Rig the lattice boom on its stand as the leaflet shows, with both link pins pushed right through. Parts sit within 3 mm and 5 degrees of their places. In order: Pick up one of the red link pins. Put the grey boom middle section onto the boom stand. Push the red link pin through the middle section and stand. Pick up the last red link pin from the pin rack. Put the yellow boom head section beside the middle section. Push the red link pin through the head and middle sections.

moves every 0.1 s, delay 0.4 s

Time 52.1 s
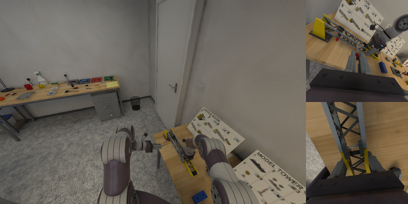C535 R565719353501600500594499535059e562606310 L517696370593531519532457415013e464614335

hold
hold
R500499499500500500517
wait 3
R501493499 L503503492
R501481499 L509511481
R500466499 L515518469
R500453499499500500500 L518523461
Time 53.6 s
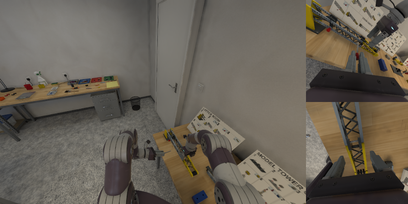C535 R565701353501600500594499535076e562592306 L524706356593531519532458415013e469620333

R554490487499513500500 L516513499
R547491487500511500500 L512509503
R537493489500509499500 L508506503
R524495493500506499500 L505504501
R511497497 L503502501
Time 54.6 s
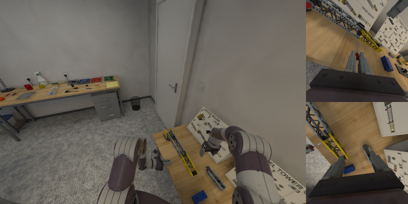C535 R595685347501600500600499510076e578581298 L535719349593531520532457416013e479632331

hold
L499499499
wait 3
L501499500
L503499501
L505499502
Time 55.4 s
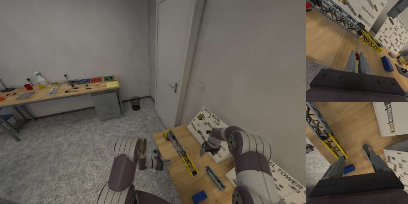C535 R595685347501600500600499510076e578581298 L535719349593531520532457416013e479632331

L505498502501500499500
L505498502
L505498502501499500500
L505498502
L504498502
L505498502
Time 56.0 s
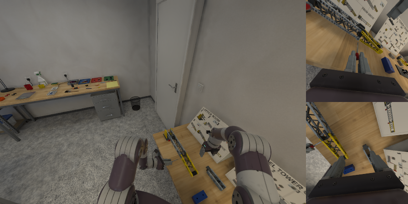C535 R595685347501600500600499510076e578581298 L537719350593530520532458415013e481633331

L505499502
L505499502
L505499502
L505499501
L505499501
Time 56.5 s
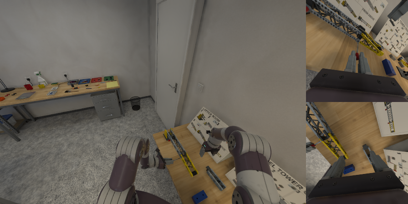C535 R595685347501600500600499510076e578581298 L540718352593531521533458415013e483632330

L505499501
L505499502
L505499501
L505499501
L506499501
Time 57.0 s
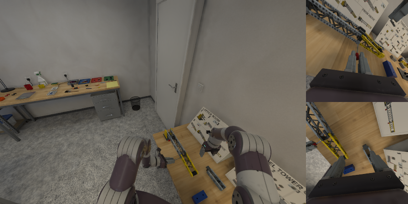C535 R595685347501600500600499510076e578581298 L543718353593531521533458415013e485632330

L506499502
L505499502
L505499502
L505499502
L505499501
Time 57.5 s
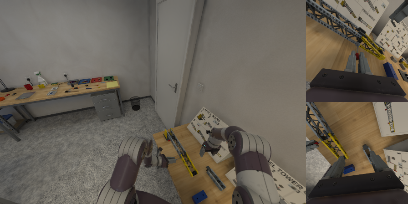C535 R595685347501600500600499510076e578581298 L546718354593531521533458415013e487633330

L505499501
L505499501
L505499502
L505499502
L505499502
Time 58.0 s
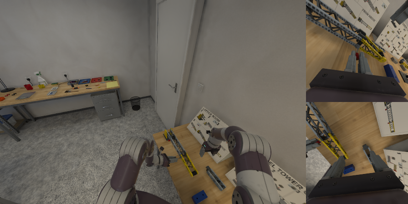C535 R595685347501600500600499510076e578581298 L549718355593530521533458415013e489633330

L506499502
L506499502
L505499502
L505499502
L505499502
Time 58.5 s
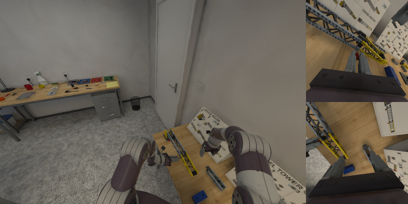C535 R595685347501600500600499510076e578581298 L552718357593530521533458415013e491633330

L505499502
L505499502
L505499502
L504499501
L503499501
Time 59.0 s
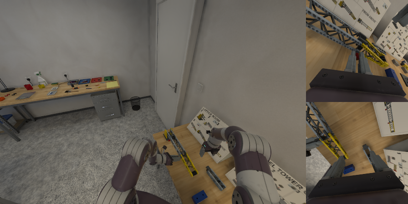C535 R595685347501600500600499510076e578581298 L555718358593530521533458415013e493634330

hold
hold
L500499500
hold
hold
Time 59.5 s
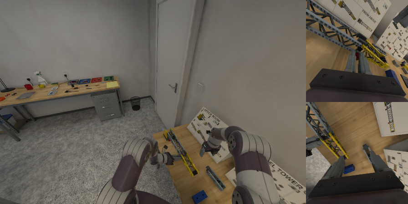C535 R596685347501600500600499510076e579581298 L556718358593530521533458415013e494634330

L501499500500500500500
hold
L500499499
hold
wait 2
L500499499
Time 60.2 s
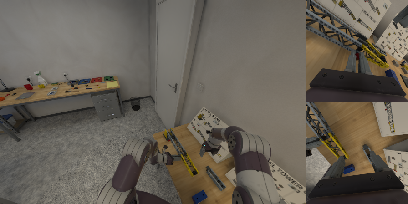C535 R595685347501600500600499510076e578581298 L556718358593531521533458415013e494633330

hold
hold
hold
L500499499500500500523
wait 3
L497499498
L488499496501500500500
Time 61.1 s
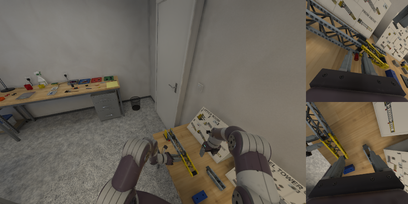C535 R595685347501600500600499510076e578581298 L556718358593531521533458415036e494633329

L479496494
L473485496
L471475500
L475473503
L480476503
L485480502
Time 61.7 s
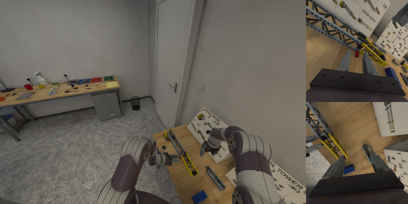C535 R595685347501600500600499510076e578581298 L550717356593531521533459415036e489630330

L488484502
L491488502500500499500
L494491501
L496494500
L498496500
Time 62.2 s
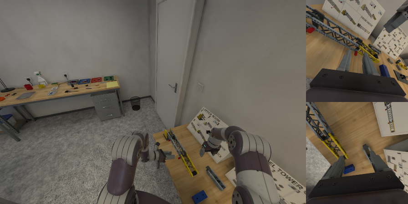C535 R595685347501600500600499510076e578581298 L539705358593531521533459415036e481619332

hold
L500498499
hold
hold
hold
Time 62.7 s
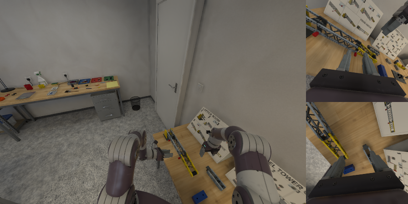C535 R595685347501600500600499510076e578581298 L536702359593530521533458415036e479617332

hold
hold
hold
hold
hold
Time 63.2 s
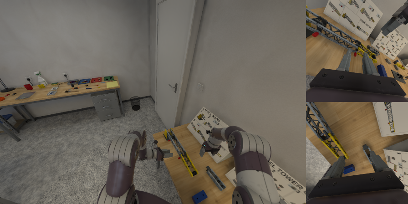C535 R595685347501600500600499510076e578581298 L536701358593530521533458415036e479617332

hold
hold
hold
hold
hold
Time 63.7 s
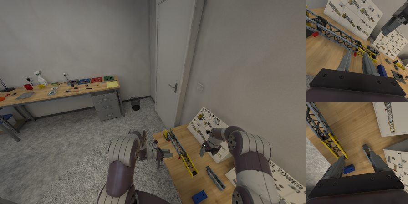C535 R595685347501600500600499510076e578581298 L536701358593530521533458415036e479617332

done
